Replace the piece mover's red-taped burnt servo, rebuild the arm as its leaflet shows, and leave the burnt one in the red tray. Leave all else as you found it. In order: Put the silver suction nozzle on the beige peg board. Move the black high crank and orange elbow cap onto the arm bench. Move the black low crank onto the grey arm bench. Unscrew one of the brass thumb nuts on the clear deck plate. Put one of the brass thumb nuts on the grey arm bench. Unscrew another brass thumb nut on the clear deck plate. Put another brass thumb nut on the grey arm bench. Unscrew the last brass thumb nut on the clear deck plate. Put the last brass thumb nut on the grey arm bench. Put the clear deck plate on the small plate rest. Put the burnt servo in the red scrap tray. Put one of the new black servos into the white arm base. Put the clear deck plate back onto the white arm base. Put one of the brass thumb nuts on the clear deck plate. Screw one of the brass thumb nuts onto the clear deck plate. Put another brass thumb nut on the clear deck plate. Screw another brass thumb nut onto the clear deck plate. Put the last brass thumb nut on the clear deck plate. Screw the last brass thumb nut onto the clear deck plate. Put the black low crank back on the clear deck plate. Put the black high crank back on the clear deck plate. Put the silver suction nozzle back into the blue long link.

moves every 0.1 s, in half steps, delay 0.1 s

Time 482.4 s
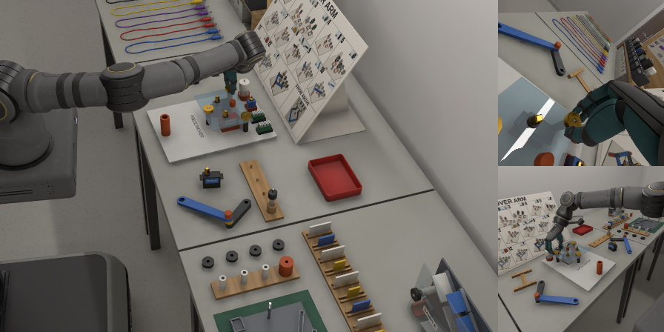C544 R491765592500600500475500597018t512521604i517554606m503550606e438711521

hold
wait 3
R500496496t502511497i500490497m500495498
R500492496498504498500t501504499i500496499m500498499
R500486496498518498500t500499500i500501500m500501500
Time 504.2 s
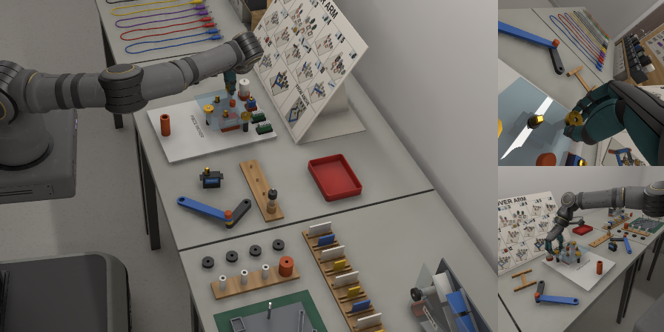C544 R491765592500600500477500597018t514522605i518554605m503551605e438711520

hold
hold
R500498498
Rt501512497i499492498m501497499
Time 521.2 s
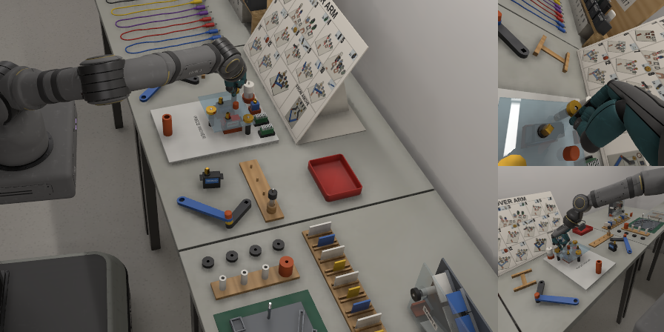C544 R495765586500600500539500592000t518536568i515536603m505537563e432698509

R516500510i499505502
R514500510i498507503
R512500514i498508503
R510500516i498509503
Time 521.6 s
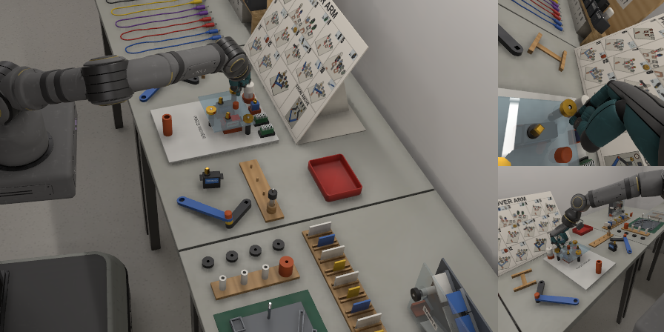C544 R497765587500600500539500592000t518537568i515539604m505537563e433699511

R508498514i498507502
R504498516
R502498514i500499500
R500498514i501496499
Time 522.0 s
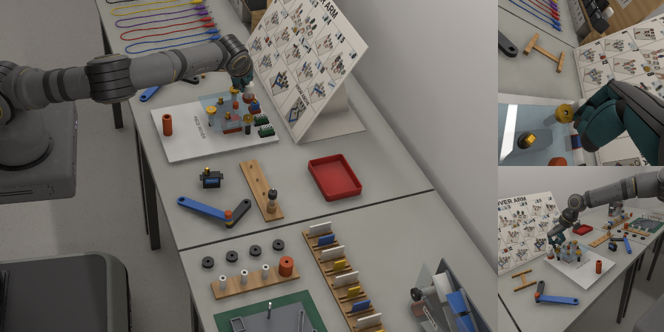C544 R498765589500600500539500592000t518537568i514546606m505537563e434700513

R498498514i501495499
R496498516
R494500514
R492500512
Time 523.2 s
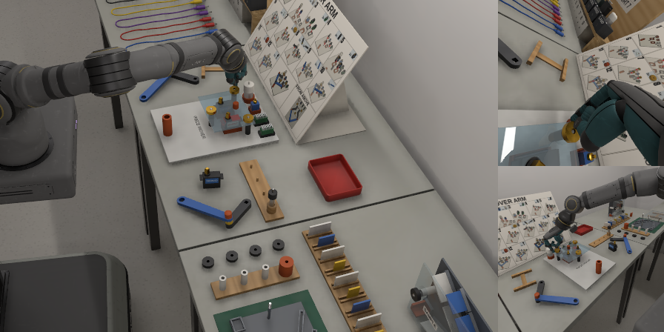C544 R494765594500600500539500592000t518537568i515541605m505537563e433698515

R486500494
R486500492
R486500490
R488498488
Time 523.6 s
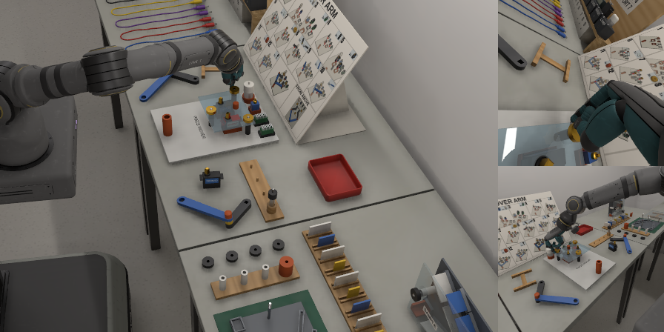C544 R492765593500600500539500592000t518537568i514541605m505537563e432696514

R490498486
R494498484
R496498484
R498498482
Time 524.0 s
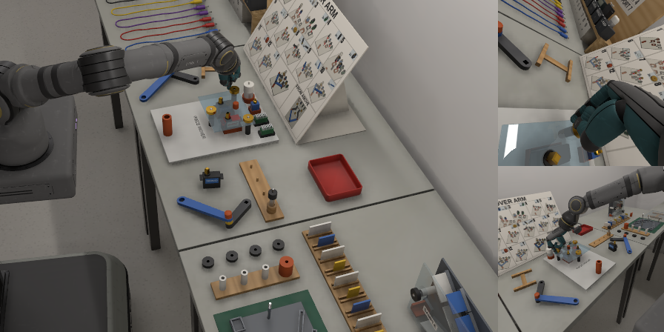C544 R490765592500600500539500592000t518537568i514541605m505537563e431695512

R500500480
R502500478
R506500478i500496499
R502498498500500500500i500496499
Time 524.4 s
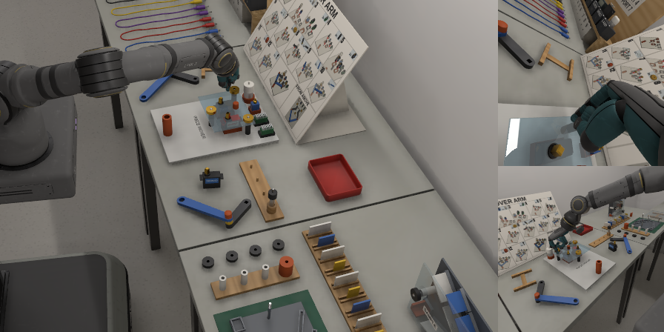C544 R489765590500600500539500592000t518537568i514543605m505537563e431694510

R500500502
Ri500494498
Ri500495498
Ri500499500
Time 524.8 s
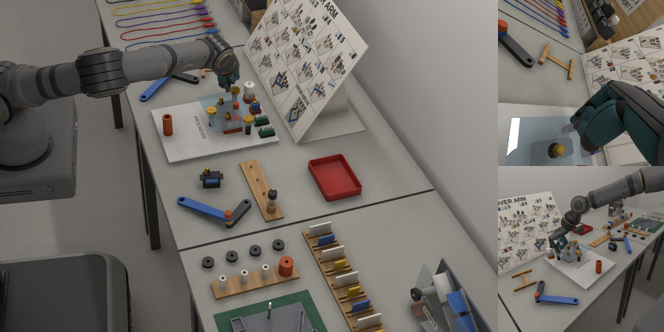C544 R489765590500600500539500592000t518537568i515538604m505537563e431694510

Ri500501500
hold
R498498494i500503501
R498498490i500501501
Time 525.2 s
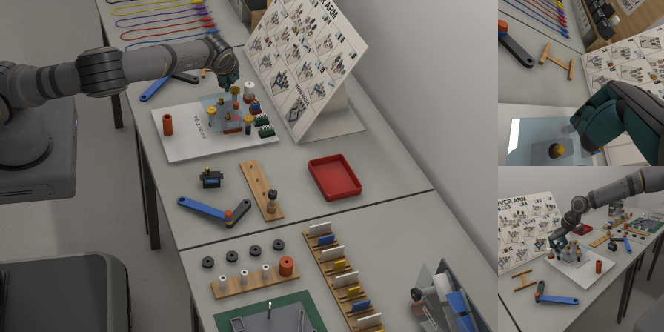C544 R489765590500600500539500592000t518537568i515538604m505537563e431694510

R500498486
R502500484i499500500
R506500486
R506500486i500501500
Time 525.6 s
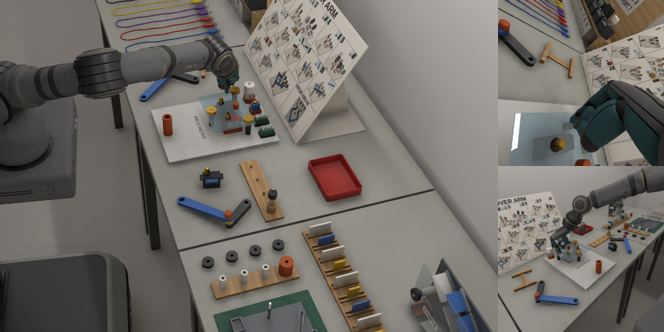C544 R489765588500600500539500592000t518537568i515539604m505537563e430694509

R510500488
R512500488
R514500490
R514500492i500501500
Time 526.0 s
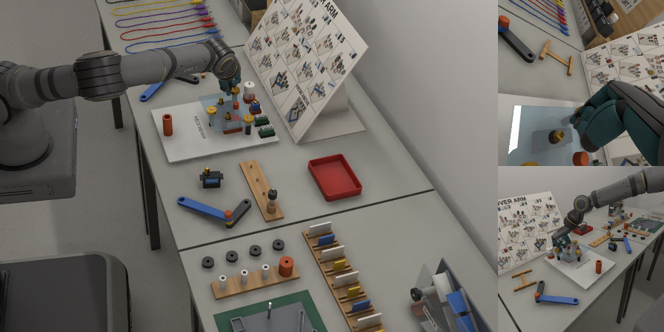C544 R491765586500600500539500592000t518537568i515538604m505537563e430695508

R514498494
R516498496i500501500
R516498498i500501500
R516498500
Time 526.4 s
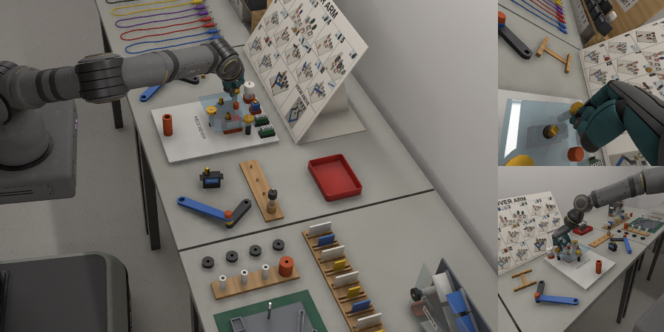C544 R493765585500600500539500592000t518537568i515537603m505537563e431696508

R516500504i500501500
R516500506i499502501
R516500510i499503501
R514498512i499504502
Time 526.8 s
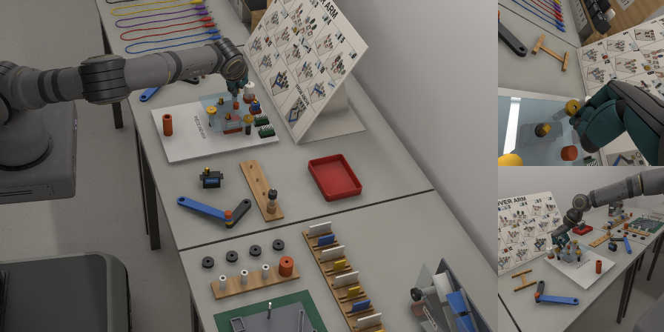C544 R496765586500600500539500592000t518536568i515535603m505537563e432698510

R510498514
R508500518i499506502
R506500520
R504500522i498510504
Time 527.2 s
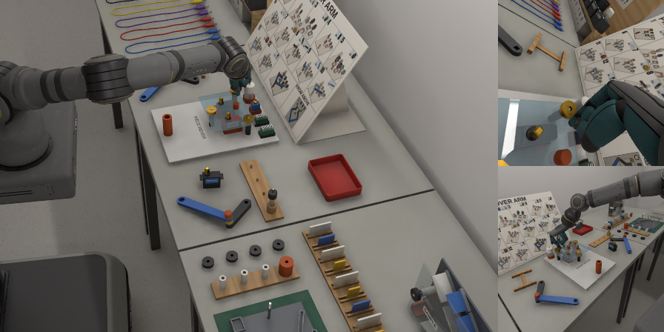C544 R497765587500600500539500592000t518537568i516531600m505537563e433699512

R500500498i497512505
Ri497514506
Ri497513504
Ri497512503
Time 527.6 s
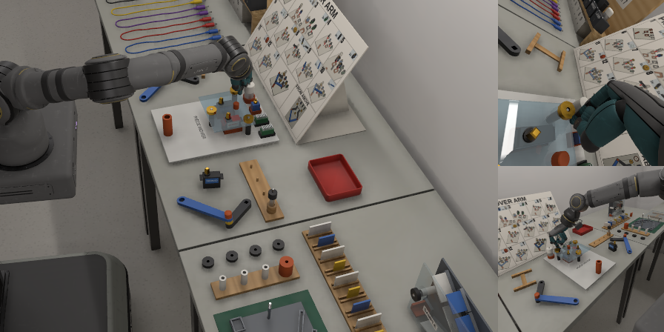C544 R498765587500600500539500592000t518537568i515539604m505537563e433699512

Ri498511503
R498500502
R500498502
R500496502i498507502
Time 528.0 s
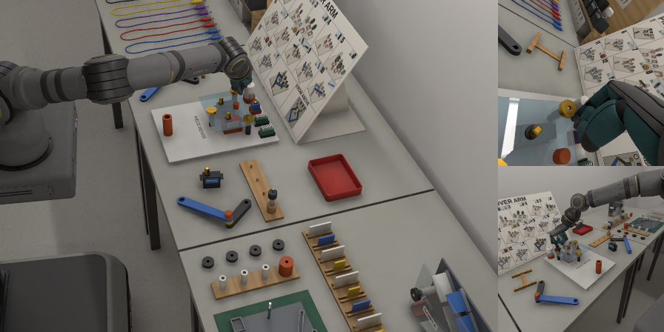C544 R497765587500600500539500592000t518537568i514546606m505537563e433699511

R502490498i499505501
R502486496i500496499
R500484498i501491498
R492484508i502490498
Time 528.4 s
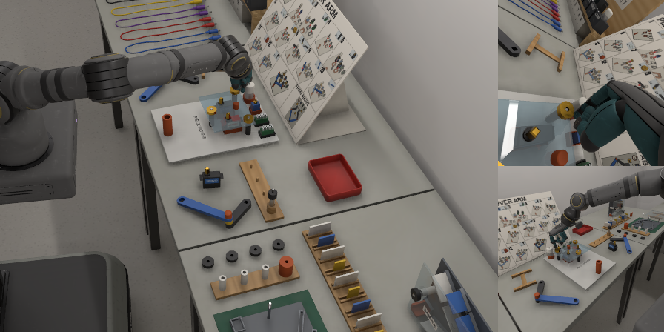C544 R498764587500600500539500592000t518537568i513549607m505537563e433699511

R484484516
R478482522
R476484522i500497499
R482488514
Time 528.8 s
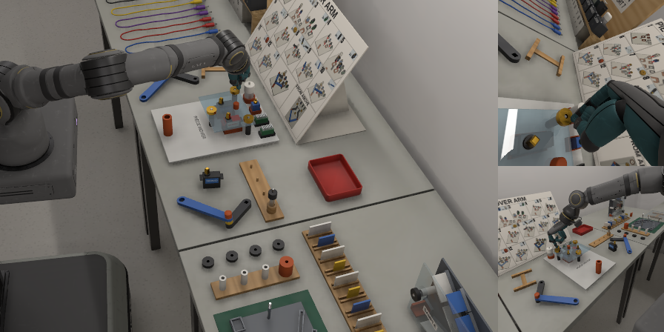C544 R495761589500600500539500592000t518537568i515541605m505537563e432696512

Ri500499500
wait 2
R500498500
Rt500500504i499506502m500500502
Rt499496521i498521504m499502515
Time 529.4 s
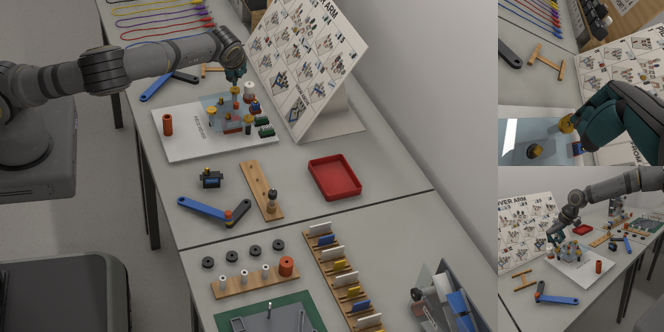C544 R494760590500600500539500592000t518537568i515539604m505537563e431695512

Rt497477535i500534503m499516533
Rt495457532i502540499m499544539
Rt496458518i503532497m499547529
Rt498470503i503522496m499539512
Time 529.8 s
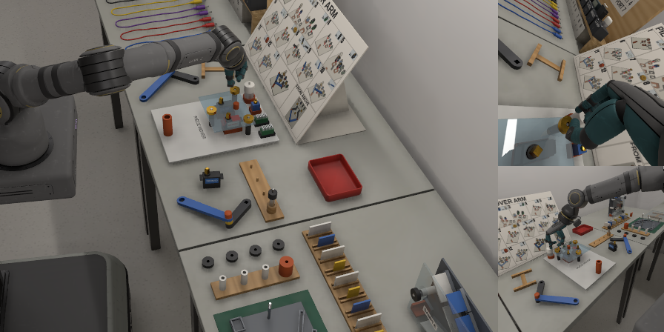C544 R494760590500600500539500592026t515520601i514568608m504549594e431695513

Rt499486498i503511497m500520501
hold
Rt500497499
Rt500506501i500498501m500498500
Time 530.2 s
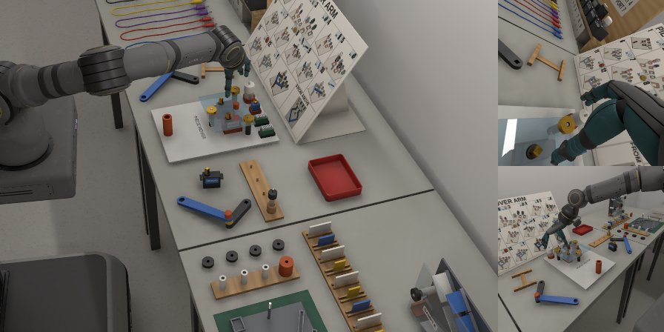C544 R494760590500600500539500592081t513491604i518587605m504588606e431695513

Rt500512501i500493500m500492500
Rt500516501i500489500m500489500
Rt500513500i500490499m500489499
Rt500512500i500490500m500488500
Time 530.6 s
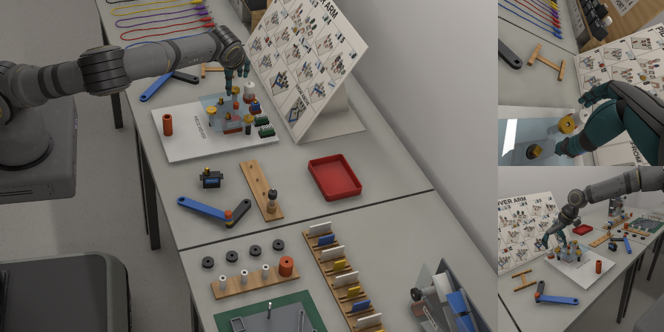C544 R494760590500600500539500592064t513503605i518577606m504581605e431695513

Rt500506500i500488500m500488500
Rt500507500i500494500m500488500
Ri500495500m500495500
Rt499500500i500499500
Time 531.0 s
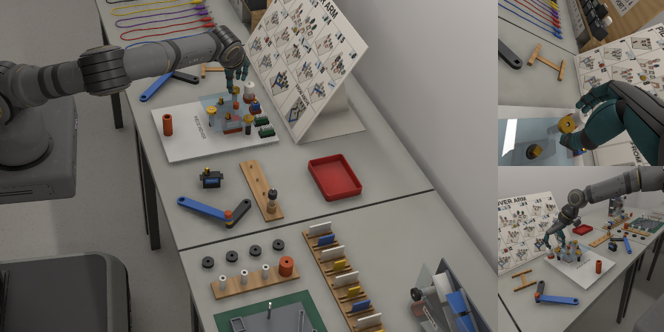C544 R494760590500600500539500592043t513512605i518567605m504567605e431695513

Rt500504500i500496500m499500500
Rt500501500i500498500m500498500
Rt501504500i500497500
Rt501510498i500493499m500495499
Rt501500500i500501500m500499500
Rt500498500i500502500
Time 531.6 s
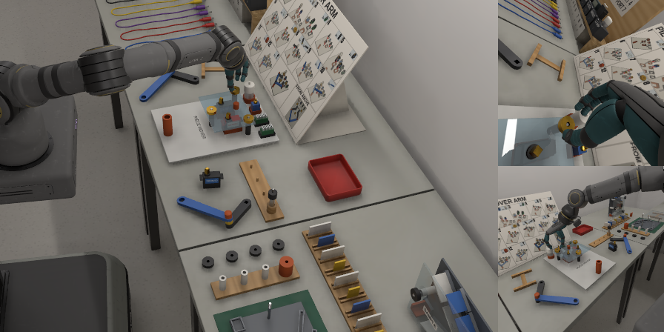C544 R494760590500600500539500592031t513519604i518561605m504563605e431695513

hold
hold
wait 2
R500504500
R500508500
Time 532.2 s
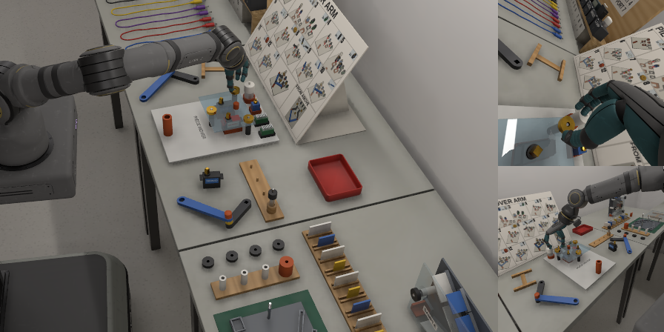C544 R494760590500600500539500592037t513515604i518564605m504564605e431695513

R500514500
R500516500
R500516498
R500514498
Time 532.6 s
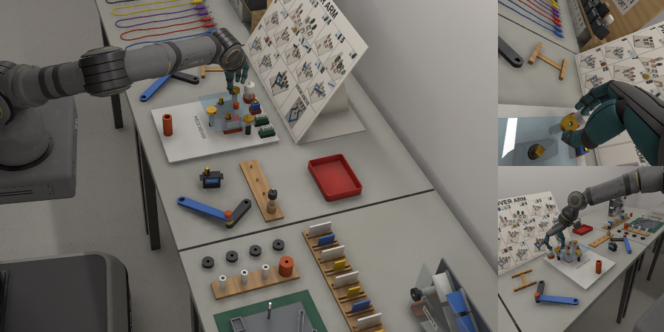C544 R494763591500600500539500592037t513515604i518564605m504564605e432696513

R500512498
R500512500
R500510500
hold
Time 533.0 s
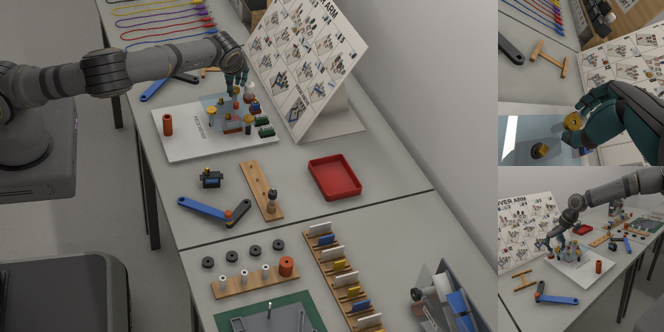C544 R494764590500600500539500592037t513515604i518564605m504564605e432696513

hold
hold
R500500500t500501500
Rt500505500i500495500m500495500
hold
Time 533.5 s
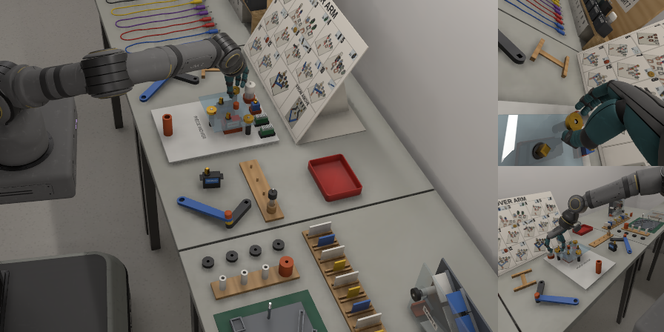C544 R494765591500600500539500592037t513515604i518564605m504564605e432697513

Ri500495500m500495500
Rt500499500i500495500m500495500
Ri500495500m500495500
Ri500495500m500495500
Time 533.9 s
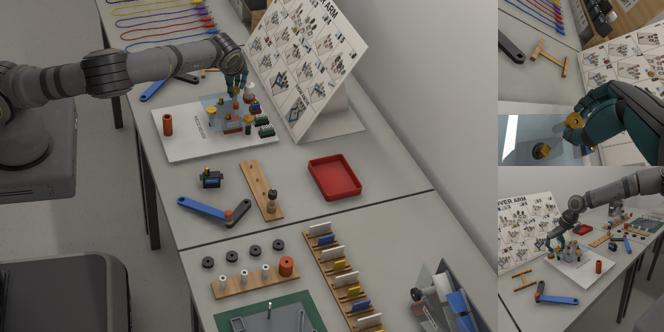C544 R494765591500600500539500592028t513518604i518558605m504557605e432697513

Ri500495500m500495500
Ri500495500m500495500
Ri500495500m500495500
Ri500499500m500495500
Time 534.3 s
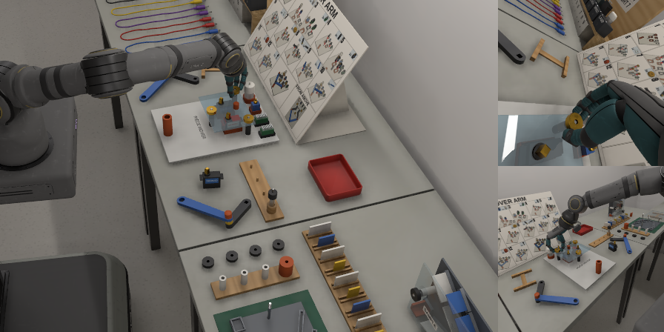C544 R494765591500600500539500592023t513517604i518552606m504551605e432697513

Rt500501500i500498500m500499500
Rt500507499i500495498m500499499
Rt501513498i500491497m500497498
Rt501512498
Rm500496498
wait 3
R502496500
R502492500
R500490500
R500488500
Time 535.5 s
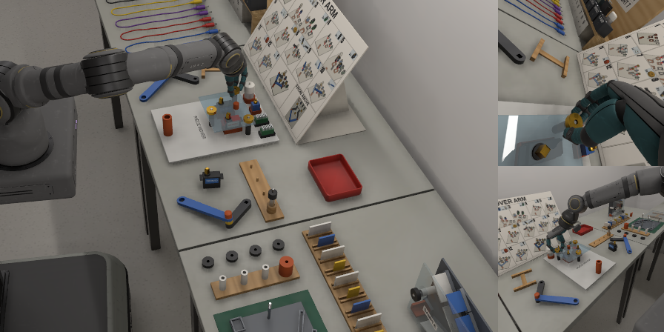C544 R494765591500600500539500592019t513519604i519551605m503550605e432697513

R500500498t501512497i498491497
hold
R500502498i499491497
hold
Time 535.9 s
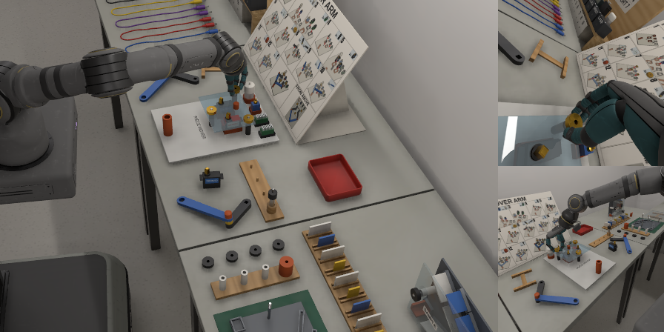C544 R494765591500600500539500592019t513519604i518551605m503549605e432696513

hold
hold
R500498498500484500500t500513497i499490497
R498498498500466500500
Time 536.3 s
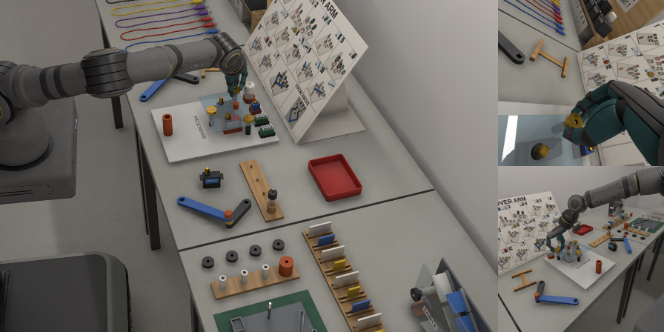C544 R494765591500600500539500592019t513519604i518551605m503549605e432697513

R498498498500446500500
R498500498500434500500
R498500498500428500500t501511498i499491497
R498500496500426500500t501513497i499490496
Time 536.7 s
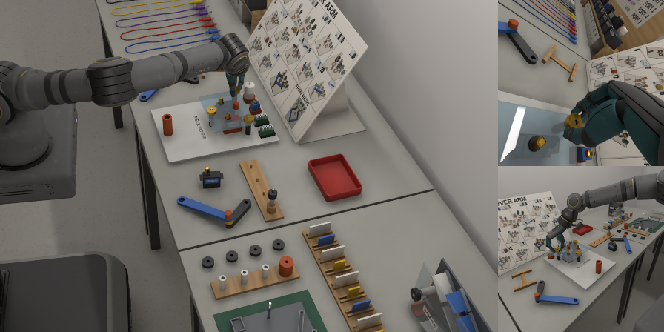C544 R494765591500600500513500599019t513519604i518551606m503550605e436705514

R498498496500430500500t501515497i499489496m500496499
R498498496500438502500t501516496i499488495m500495499
R500498496500458502500
Rm501494498
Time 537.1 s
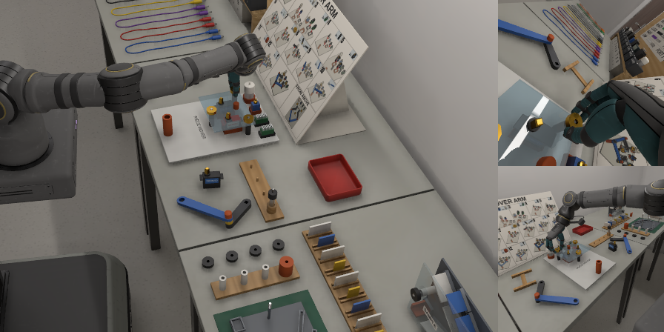C544 R493765590500600500477500597018t513520604i519551606m503550605e438712523

R500498498500490500500t500514497i498488496m501495498
Rt500512497i498489496
Rt500513497i499488496
Rt500515496i499487495
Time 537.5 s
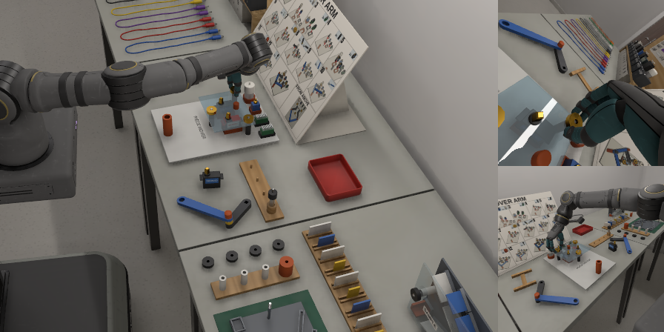C544 R493765590500600500470500595018t513520604i517552606m503550606e438713524

Rt500512497i499490497m500496498
Rt500504499i499497499m500498499
Rt500499500i500501500m500501500
Rt500498500i500501500m500501500
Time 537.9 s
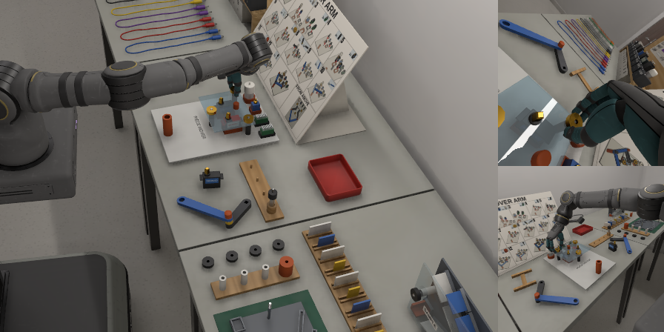C544 R493765590500600500470500595019t513520604i518552606m503550606e438713524

Rt500498500i500502500m500502500
Rt500497500i500502500m500502500
Rt500495500i500507499m500507500
Rt500493500i500511499m501513499
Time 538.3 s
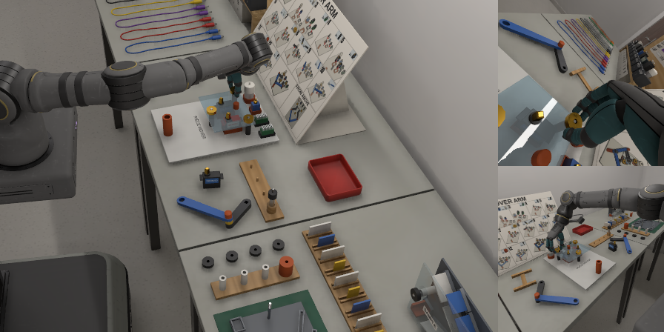C544 R494765590500600500470500596024t513518604i518555606m503553606e438713524

Rt500496500i500509499m500511499
Rt499500500i500505500
Rt500502500i500501500m500502500
R500492498
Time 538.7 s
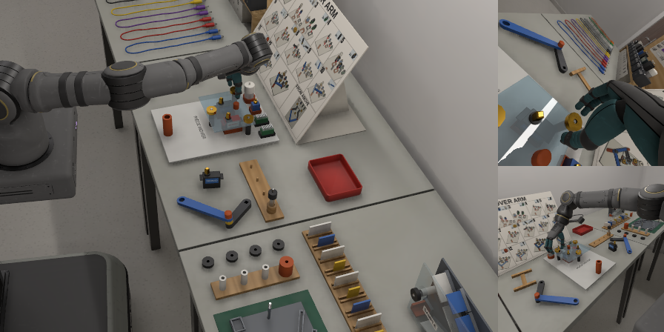C544 R494765590500600500470500596039t513513604i518565605m503564605e438713524

R500484496500504500500
R500478496500516500500
R500478496500536500500
R500484498500566500500e482452432
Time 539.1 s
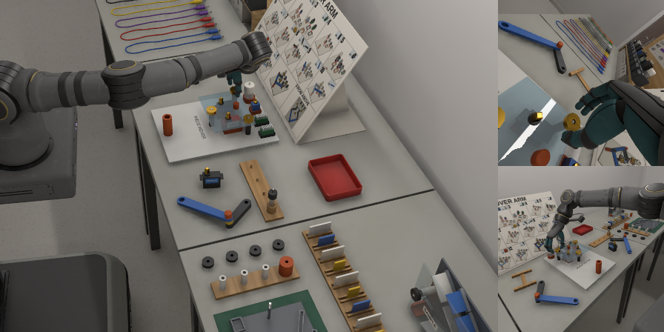C544 R494763590500600500474500597038t513514604i518565605m503564605e438711522

R500492498500594500500
R500496498500612500500
R498500498500620500500
R498502498502624500500
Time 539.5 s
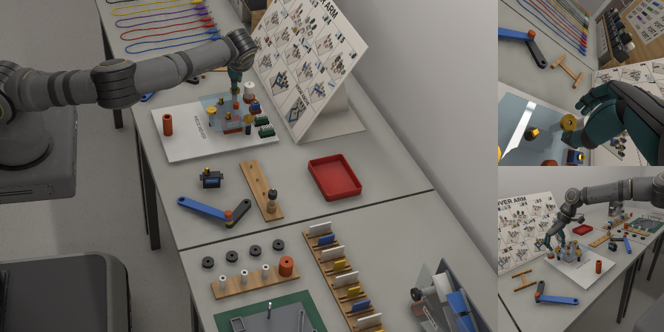C544 R494761590500600499513501599038t513514604i518564605m503564605e435703514

R498504498502626500500
R500502498502626498500
R502496496502626498500e414396656
R506488496502626496500
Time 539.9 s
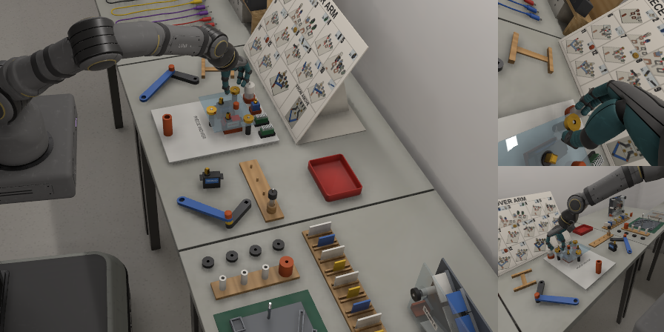C544 R493763590498600498570502571038t513514604i518564605m503564605e425682522

R508482496502628494500
R506484498500628494500
R506486500500628494500e474518598
R504492502498626496500
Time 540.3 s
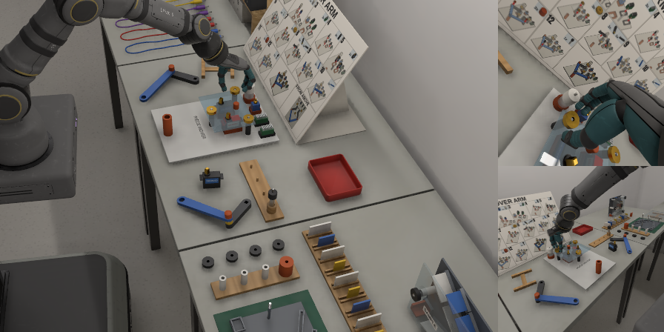C544 R493762589498600500599502513038t513514604i518564605m503564605e414673544

R502496500498624496500
R498498502496606498500
R496500502496584500500
R496508502498552500500
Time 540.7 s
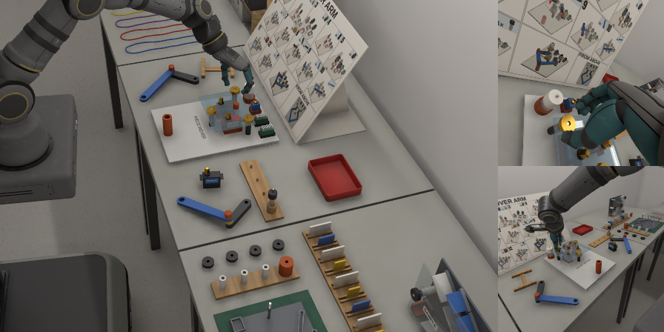C544 R494761589500600501587500450038t513514604i518564605m503564605e414680556

R498516500
R498520500
R500520500
hold
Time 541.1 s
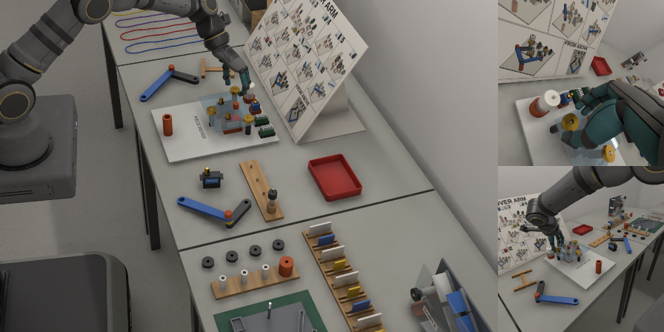C544 R494763590500600500573500432038t513514604i518564605m503564605e416685560

hold
R500502498
hold
hold
hold
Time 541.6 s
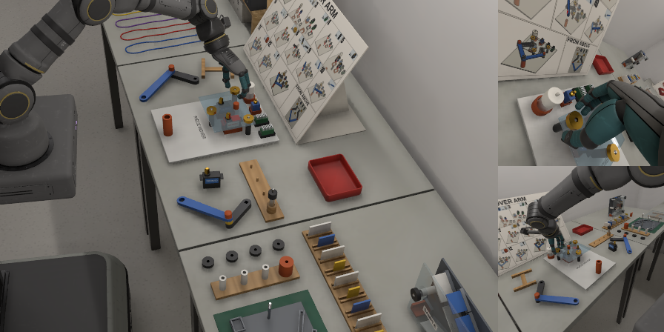C544 R494765590500600500573500432038t513514604i518564605m503564605e417686561

Rt500505500i500495500m500495500
hold
Rt500505500m500495500
Rt500504500i500495500m500495500
Rt500504500i500496500m500495500
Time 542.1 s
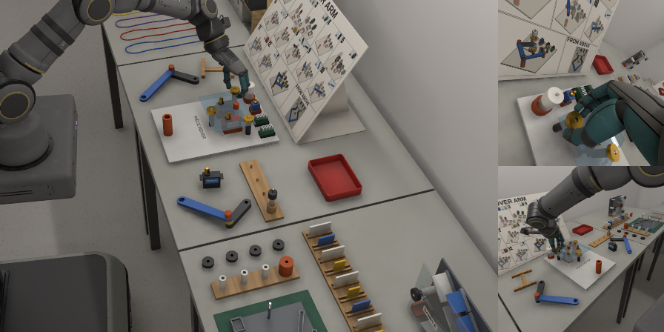C544 R494765590500600500573500432027t513519604i518559605m503559605e417686561

Rt500504500i500495500m500495500
Rt500504500i500495500m500495500
Rt500499500i500501500m500495500
Ri500501500m500495500
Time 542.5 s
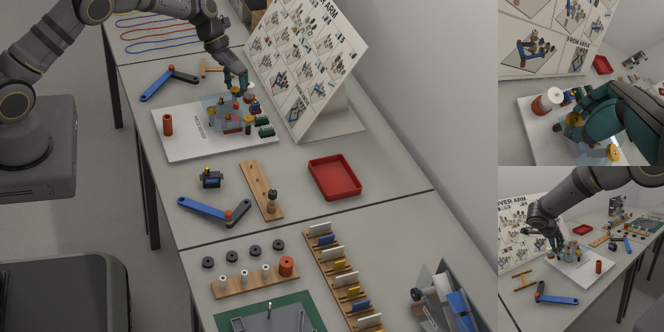C544 R494765590500600500573500432021t513521605i518556606m503554605e417686561

Rt500505499i500497499m500500499
Rt500512497i500492498m500499498
hold
Rt500509498i499494499m500498499
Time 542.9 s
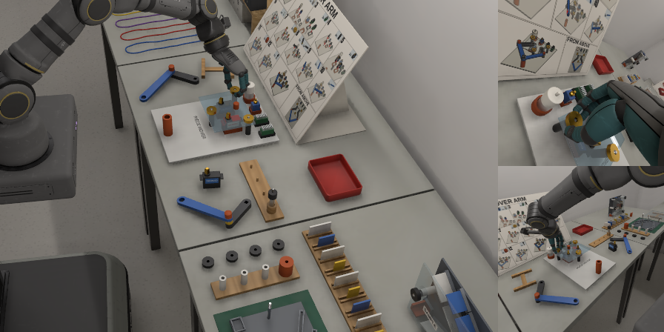C544 R494765590500600500573500432020t513522604i518555605m503553605e417686561

Rt501510498i499493499m500497500
Rt502511497i499492498m500496499
R500500498500492500500t502512497
R500500498500476500500i500491497m500496498
